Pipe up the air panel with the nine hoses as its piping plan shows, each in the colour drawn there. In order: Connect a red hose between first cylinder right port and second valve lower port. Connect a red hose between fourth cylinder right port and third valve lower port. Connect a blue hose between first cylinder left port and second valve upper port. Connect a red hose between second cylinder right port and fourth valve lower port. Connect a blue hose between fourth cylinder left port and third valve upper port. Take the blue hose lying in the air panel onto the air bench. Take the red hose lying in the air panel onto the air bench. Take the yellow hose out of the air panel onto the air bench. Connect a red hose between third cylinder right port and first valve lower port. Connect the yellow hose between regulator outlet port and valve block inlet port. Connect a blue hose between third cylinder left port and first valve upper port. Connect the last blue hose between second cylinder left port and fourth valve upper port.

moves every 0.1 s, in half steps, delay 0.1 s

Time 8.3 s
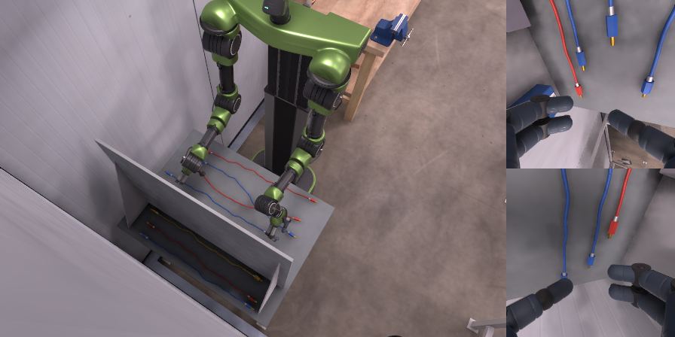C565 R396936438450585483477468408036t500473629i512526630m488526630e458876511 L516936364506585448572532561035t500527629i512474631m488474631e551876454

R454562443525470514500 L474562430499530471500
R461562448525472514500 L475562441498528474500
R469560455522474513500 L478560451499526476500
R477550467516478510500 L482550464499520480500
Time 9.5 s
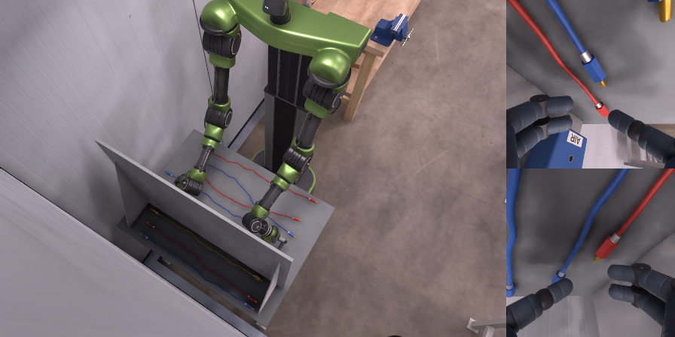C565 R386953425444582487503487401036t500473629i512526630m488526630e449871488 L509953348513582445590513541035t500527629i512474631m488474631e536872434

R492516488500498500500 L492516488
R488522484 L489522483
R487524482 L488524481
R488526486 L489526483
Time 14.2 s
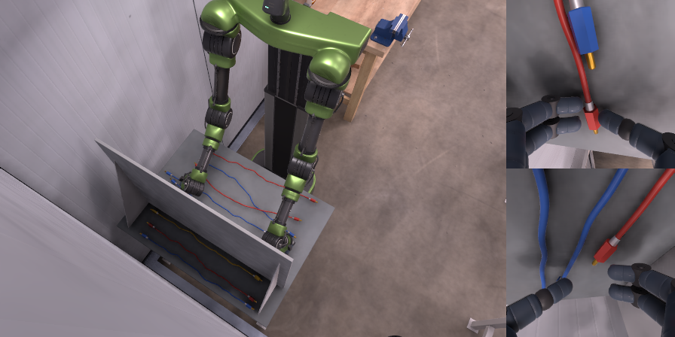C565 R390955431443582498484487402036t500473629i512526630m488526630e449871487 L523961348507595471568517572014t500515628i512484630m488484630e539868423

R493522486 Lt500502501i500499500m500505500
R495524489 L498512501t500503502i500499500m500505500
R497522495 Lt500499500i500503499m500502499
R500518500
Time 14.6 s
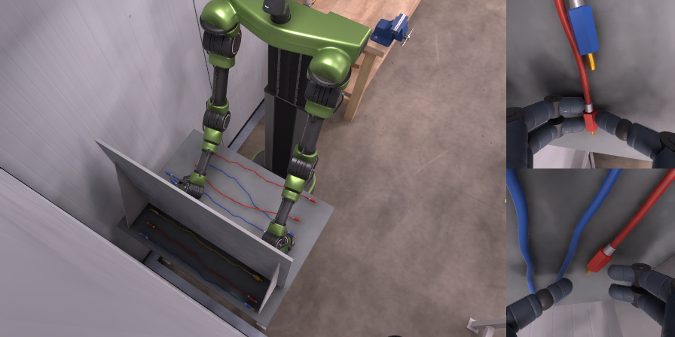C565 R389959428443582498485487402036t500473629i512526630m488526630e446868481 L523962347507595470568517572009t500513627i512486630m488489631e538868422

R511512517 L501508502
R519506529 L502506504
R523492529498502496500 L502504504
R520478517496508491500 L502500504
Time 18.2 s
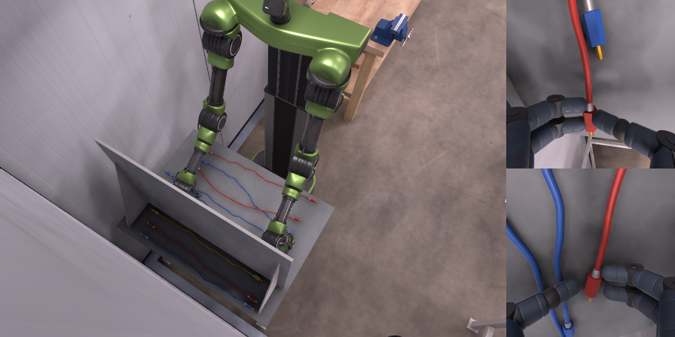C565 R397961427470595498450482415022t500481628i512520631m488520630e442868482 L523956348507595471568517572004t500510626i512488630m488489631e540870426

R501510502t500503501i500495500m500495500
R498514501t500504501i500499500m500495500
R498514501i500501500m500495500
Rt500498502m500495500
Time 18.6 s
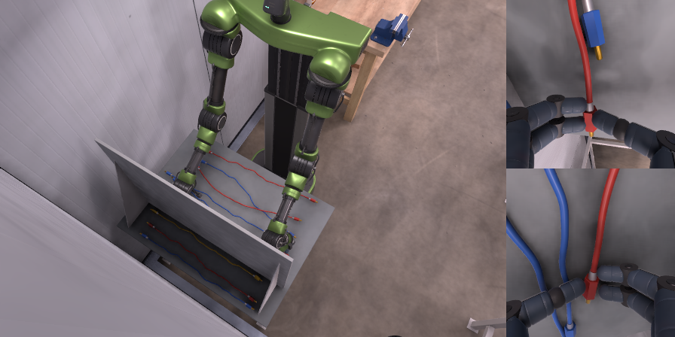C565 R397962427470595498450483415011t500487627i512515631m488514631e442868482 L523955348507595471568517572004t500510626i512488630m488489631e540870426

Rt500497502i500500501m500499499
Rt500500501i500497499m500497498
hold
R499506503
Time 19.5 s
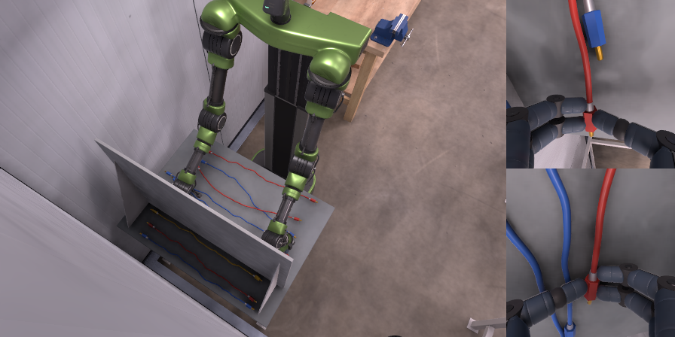C565 R397962427470595498450483415009t500488627i512515630m488512630e442868482 L523956347507595471568517572004t500510626i512488630m488489631e540870426

R501480502t500502500
R501472502t500503499i500497500m500497499
R501466502t500504498i500497499
R502468504t500504498i500496499m500496498
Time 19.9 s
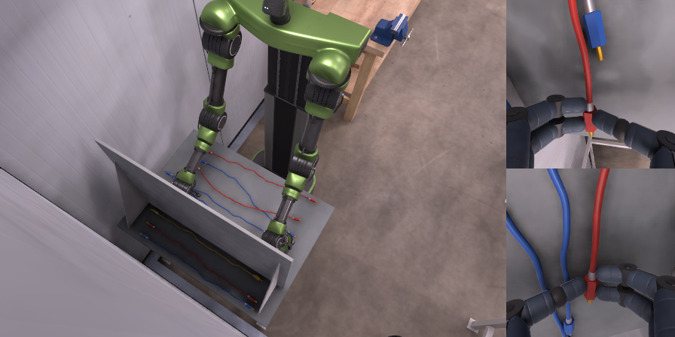C565 R397959427470595498451483415008t500488628i512514630m488512630e443869484 L523956348507595471568517572004t500510626i512488630m488489631e540870426

R501478502t500505498m500495498
R501488502t500505497i500496498
Rt500506497i500495498m500494497
hold
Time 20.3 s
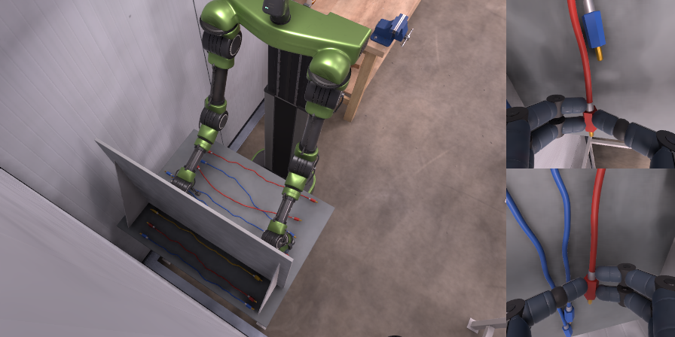C565 R397955427470595498451482415007t500489628i512513630m488512631e444869485 L523955348507595471568517572004t500510626i512488630m488489631e540870426

Rt500507496i500494497m500493496
hold
R504488500498496501500 L496486506496500502500
R510470497496488502500 L487464515492502506500
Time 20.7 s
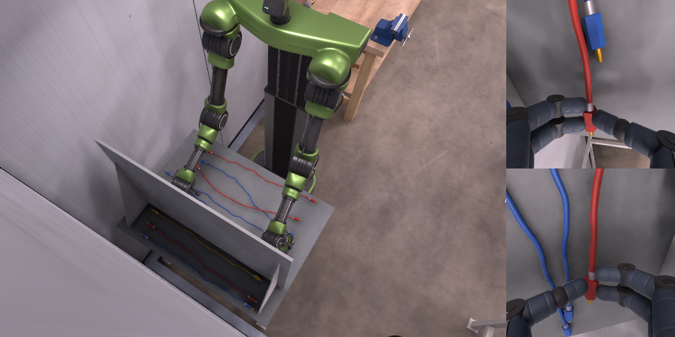C565 R397955427470595498451482415006t500489628i512513630m488512631e444869485 L523955347507595471568517572004t500510626i512488630m488489631e540870426

R520448495493476504500t500508495i500493496m500491495 L479436526489506510500
R530430489489466505500 L475412535487510513500
R542422486487458506500 L474404538487518513500t500487491i500514492m500514491
R550424480485456505500t500509495i500492496m500490495 L478412533488530513500t500485490i500515491m500515490
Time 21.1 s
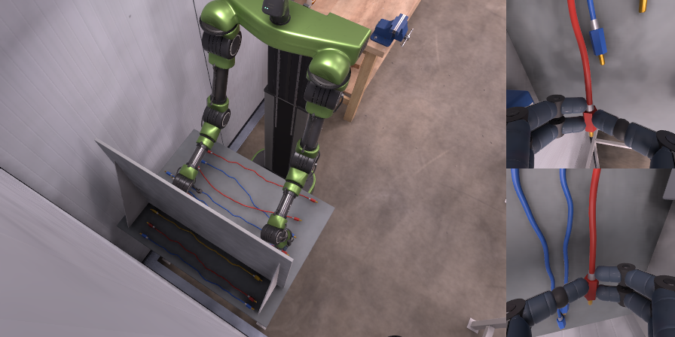C565 R399949426469595492460479411006t500490627i512513630m488512631e447871490 L520948350502594466568523569004t500510626i512488630m488489631e543872434

R555432477487454504500 L482424527491540509500t500483488i500517490m500517489
R561444474486454503500t500510494i500491495m500489494 L484434521493546508500t500482487i500518489m500518488
R566454471487452502500i500490495 L485436519495548507500
R570466470489452501500t500510494m500488493 L487436518496548506500t500484488i500517489m500517489
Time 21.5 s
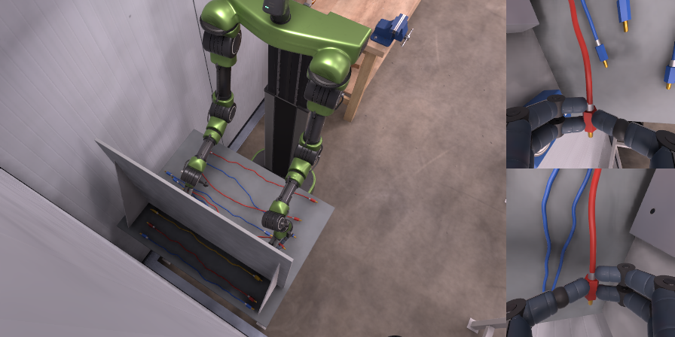C565 R408938422471593477483471406005t500490627i512513630m488512631e453874498 L516935355490592462578531554004t500510626i512488631m488488631e547875444

R573474468489452501500t500511494 L487436518498548505500t500487492i500514491m500515491
R575484467491452500500t500511493i500489494 L487438518498548505500t500488493i500513492m500514492
R579492465491452500500t500512493m500487493 L487438515498548505500
R580502463494452501500t500512492m500486492 L487440513499548503500
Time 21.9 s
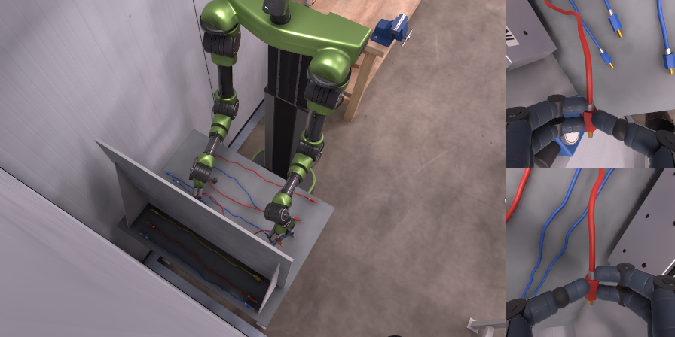C565 R419933416478591465508466406005t500491626i512512630m488512631e457875502 L514925357477591465588535531004t500510626i512488631m488489631e549876448

R580510458496450500500 L486442512498548501500
R579516456497450499500t500513492i500488493 L485444510500548500500
R576522455497450499500 L486448507500548500500
R573526457500452500500 L486450503499550498500
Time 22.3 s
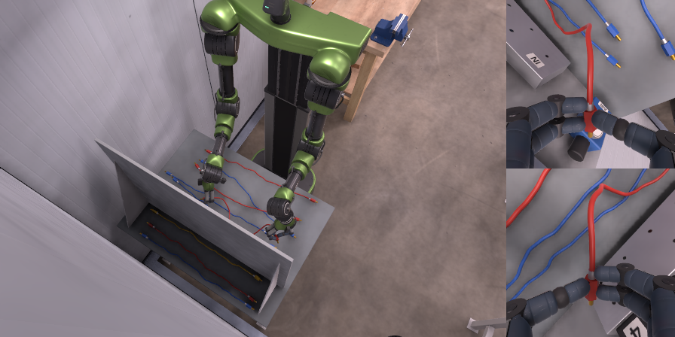C565 R432934409488590458533464413004t500491626i512512630m488512631e458875503 L511915359467590472593536506004t500510626i512488631m488489631e550876450

R569530454501452502500 L485454501498550496500
R564534454504452503500 L484458499498548496500
R557536454504452503500 L483464497497548495500
R550538453504452504500 L483468493497548495500
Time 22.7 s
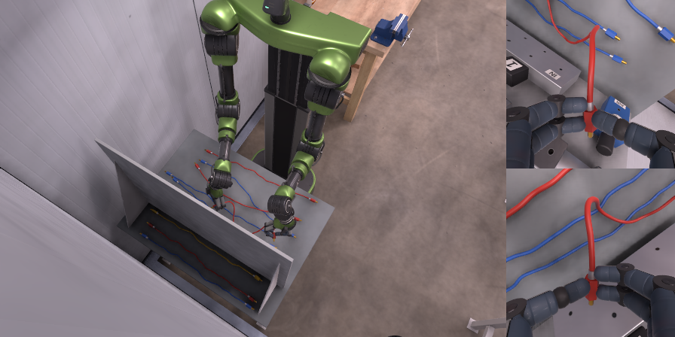C565 R445940401500590457558465426004t500491627i512512630m488512631e460874497 L508907359462591483591534478004t500510626i512488631m488489631e549875447

R539538452505452506500 L480474487496548493500
R530536452506452508500 L481480485496546491500
R517532454507454510500 L480488483493544490500
R508526458505458511500t500515490i500486492m500484490 L481492480493540490500
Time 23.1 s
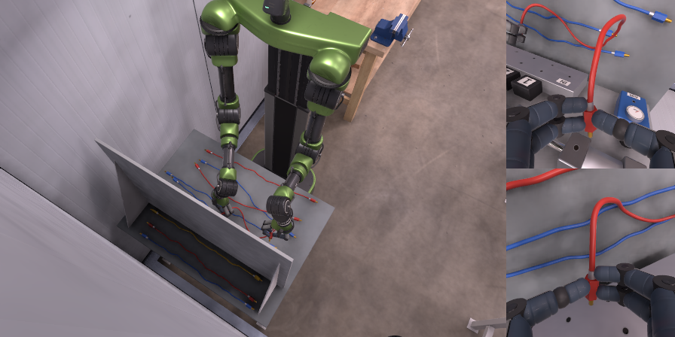C565 R450945394507592461574469441004t500491627i512512630m488512631e460873490 L505904358462592490585531457004t500510626i512488631m488489631e547875444

R501520466505466511500t500516488i500485491m500482489 L485496483494536492500
R496514475503474510500t500518486i500484489m500481487 L487500487495528494500
R495508485501482506500t500517487i500485490m500482488 L491500491496518496500
R496504493t500514491i500487493m500485491
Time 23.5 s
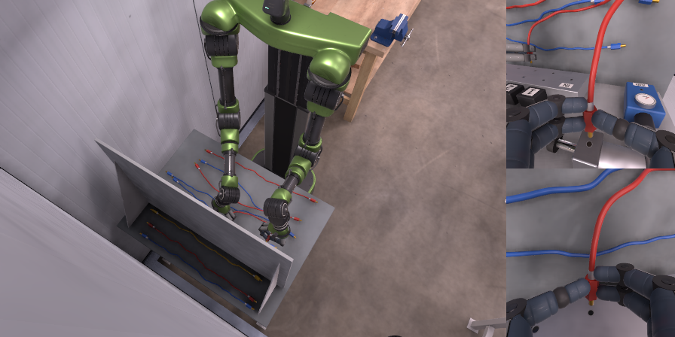C565 R451949387510593466587476458004t500491626i512512630m488512631e461870482 L503903354465594495575525438004t500510626i512488631m488489631e546874441

Rt500513492i500488493m500486491 L498498501497504499500
R498498501501498502500
hold
hold
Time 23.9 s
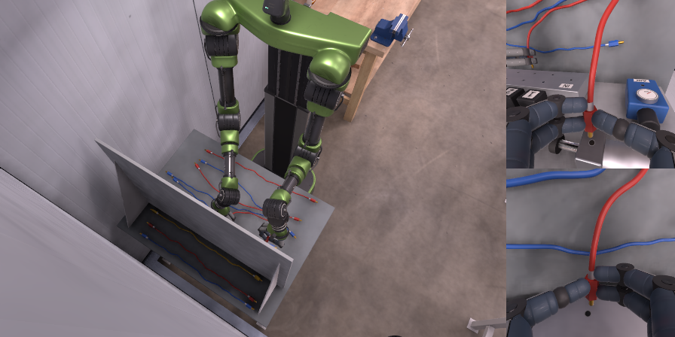C565 R451950386510594466589477461004t500491627i512512630m488512631e461869481 L502903354465594495573523436004t500510626i512488631m488489631e546874441

hold
hold
hold
L499498503
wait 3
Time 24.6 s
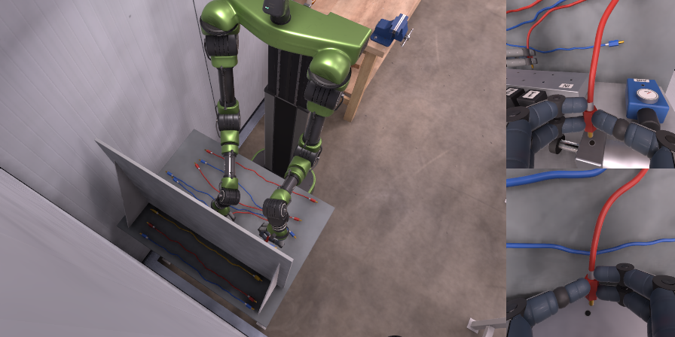C565 R451950386510594467589477461004t500491627i512512630m488512631e461869481 L502903354465594495573523436004t500510626i512488631m488489631e546874441

R496498496503502496500 L494498496507500496500
R491498491506502495500 L490496489515500490500
R486496485509504491500 L488496484520500486500
R485496483512504492500 L486496480521500485500
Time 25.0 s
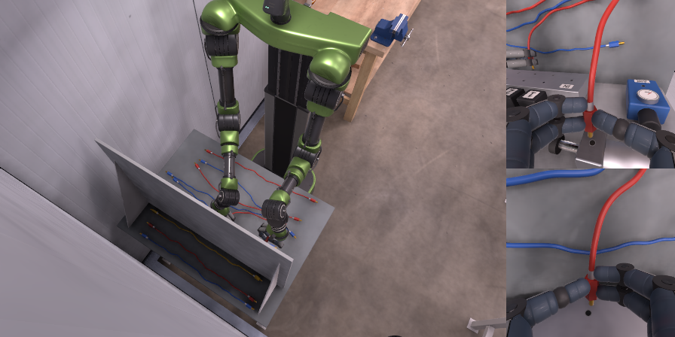C565 R450950386510594468588476460004t500491627i512512630m488512631e460869480 L502903353467594498573524436004t500510626i512488631m488489631e544874439

R486498485 L488496484517500489500
R487496488 L489496487
R492496493 L493496490
R492494493 L494496492
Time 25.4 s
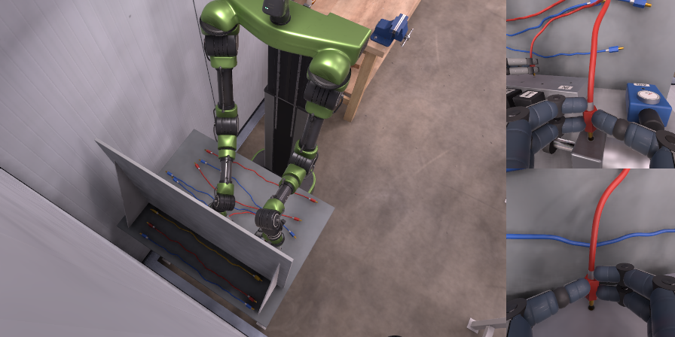C565 R448950383513595472587475457004t500491627i512512630m488512631e459866474 L500903350473596507575525439004t500510626i512488631m488489631e540871430

R492496493 L494496492
R491496491 L491498491
hold
Rt500514491m500485491 Lt500486491i500515491m500515491
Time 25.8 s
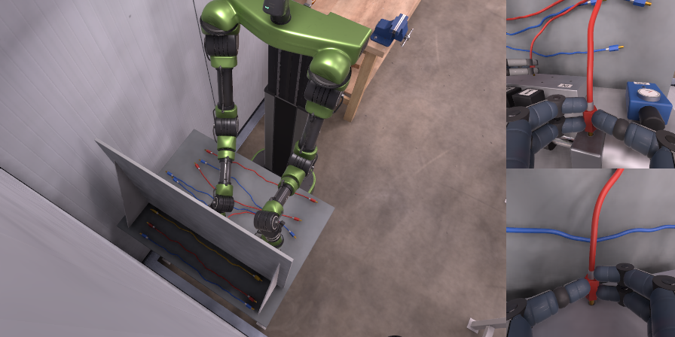C565 R447949382513595473587475457004t500491627i512512630m488512632e459865471 L499903349474596508575526439004t500510626i512488631m488489631e539870428

Rt500516489i500486491m500483489 Lt500484489i500516489m500517489
Rt500517487i500484490m500481488 Lt500482487i500518488m500518488
Rt500518486i500483489m500480487
hold
R496496496 L494498496
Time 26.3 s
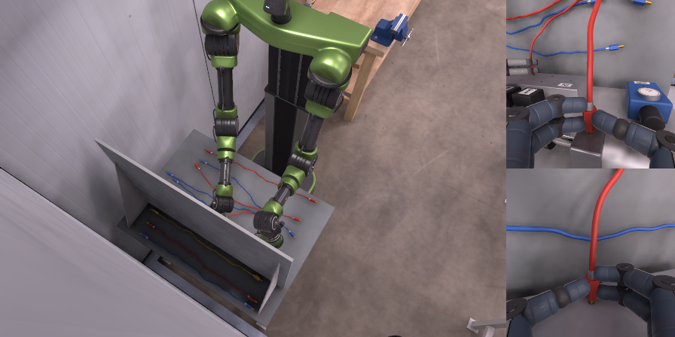C565 R447949381513595473587476457004t500491627i512511630m488512632e458864471 L499903348473596508575526439004t500509626i512488631m488488631e538870428

R494496492 L492496493
R489494487 L489496487
R488492484 L488494486
R484492481 L486492480
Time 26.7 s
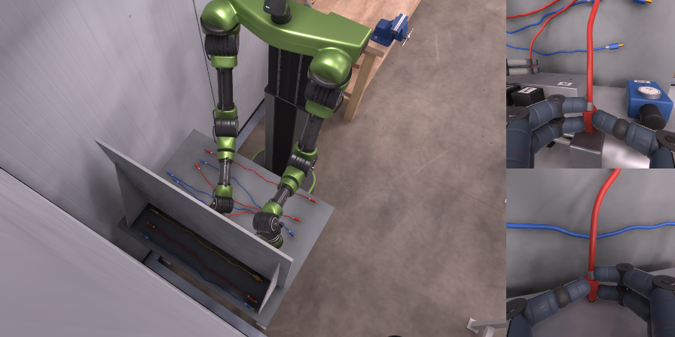C565 R446949381513595473587476457004t500491627i512511630m488512632e458864470 L498903347474596508575526439004t500509626i512488631m488488631e538870427

R481490476 L482492478
R479490470 L479492472
R478490469 L479492470
R478490469 L478492469
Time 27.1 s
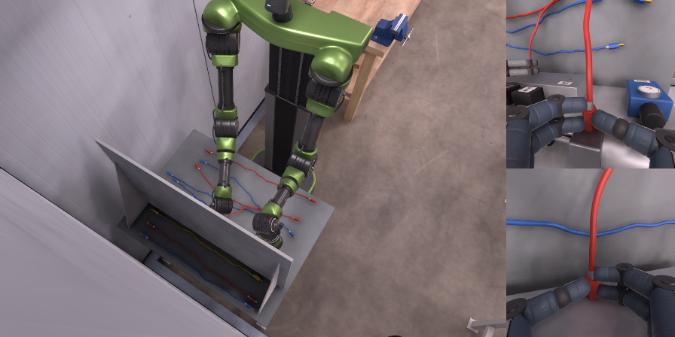C565 R446949380514595473587476457004t500491627i512511630m488512632e458862467 L498903347474596509575526439004t500509626i512488631m488488632e537869425

hold
R484492477 L485492479
R491494487 L489494487
R498496496 L495496498
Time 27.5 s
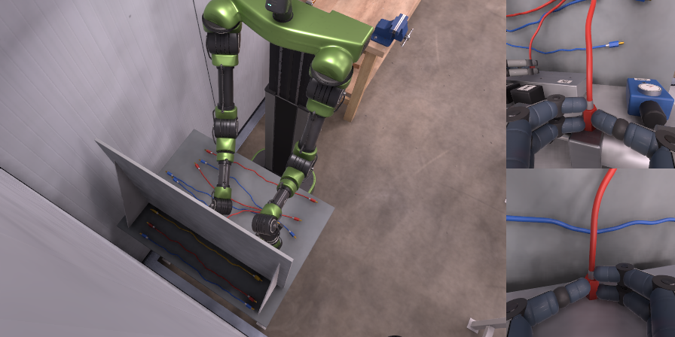C565 R445949379514596474587476457004t500491627i512511630m488512632e457861466 L498903346474596509575526439004t500509626i512488631m488488632e536868424

R501496502 L497498504
R503498505 L499498507
hold
hold
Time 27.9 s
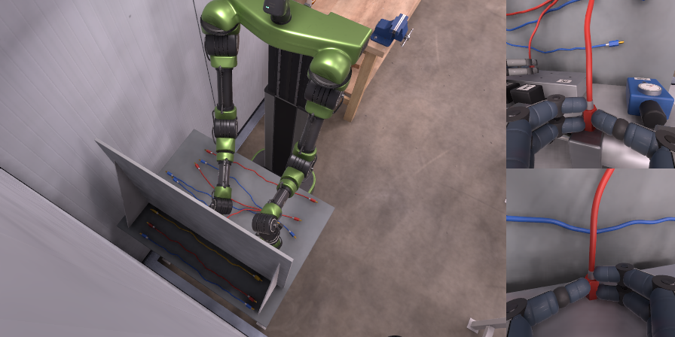C565 R446949379513595473587476457004t500491627i512511630m488512632e458863468 L498903346473596508575526439004t500509626i512488631m488488632e537869426

hold
Rt500517487i500484490m500481487
Rt500514490i500487492m500484489
Ri500487493m500484490
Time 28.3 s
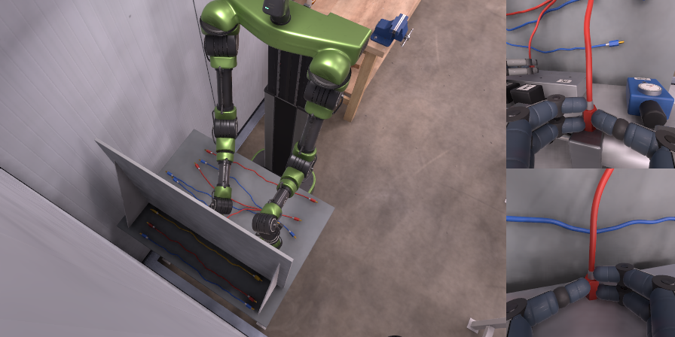C565 R446949379513595473587475457004t500491627i512511630m488512632e458863469 L498903346473596507575526439004t500509626i512488631m488488632e537870427

Rt500516488i500486491m500483488
Rt500518486i500484490m500481487
hold
R499498503t500512491i500489493m500487490 L497498504t500488492i500512491m500513491
Rt500499499i500500498m500498496 L496498502t500501499i500501496m500501496
Rt500489502i500508500m500507498 Lt500511503i500493499m500493499
R499496503t500488503i500509501m500509499 L499496503t500512504i500492500m500491500
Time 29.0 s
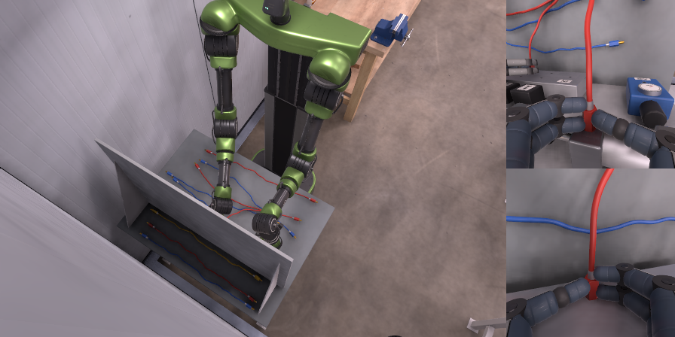C565 R446949379513595473587475457005t500490627i512512630m488512632e458863469 L498903346473596508575526439005t500510626i512488631m488488631e538870427

R499492507t500487503i500509501m500509499 L502492504t500512504i500491500m500491500
R500486509t500495502i500504501m500504501 L505486506t500505501i500496500m500496500
R499474516i500501500m500501500 L510472506t500501500i500499500m500499500
R501462520499502498500t500501500 L516460510
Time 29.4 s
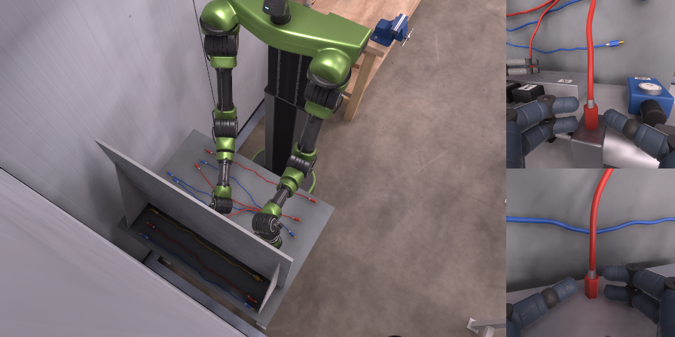C565 R446948380513595472587475457026t500477629i512521631m488521630e458864470 L498902346473596508575526439026t500522630i512479630m488480630e537869426

R502462526498508496500 L526454525504502504500t500499500
R504464527497518495500 L538456544508502512500
R506468535496530493500t500501500 L550470564512496514500
R503468541494538492500 L557486579510490515500
